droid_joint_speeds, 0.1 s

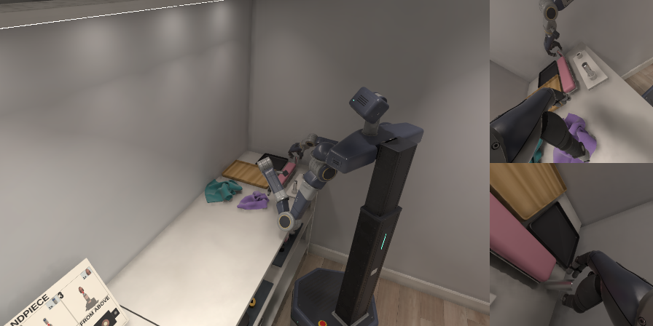R joints 29 53 -68 70 21 -59 6, 659 -189 73, 17 -37 -91, 91 41 0, 36, tips 15 21 124, 24 72 126, 6 73 125, -10 40 66, -21 39 60. L joints 73 31 -63 111 61 -95 -41, 405 223 124, 0 0 -100, -57 82 0, 96, tips 15 12 123, 21 -106 124, 4 -106 125, -13 -107 122, -28 -104 102. Torso joints 601. Base. Camera -753 1221 1179, 71 -49 -51, -56 -83 2

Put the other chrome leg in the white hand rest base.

[0.03, -0.05, -0.02, 0.02, -0.04, 0.03, 0.01, 0.65, -0.001, 0.038, -0.005, 0.001, -0.017, -0.006, 0.000, -0.018, -0.006, 0.000, 0.000, 0.000, 0.000, 0.000, 0.000, 0.00, 0.00, 0.00, 0.00, 0.00, 0.00, 0.00, 0.00, 0.000, 0.000, 0.000, 0.000, 0.000, 0.000, 0.000, 0.000, 0.000, 0.000, 0.000, 0.000, 0.000, 0.000, 0.000, 0.000, 0.000, 0.000, 0.00]
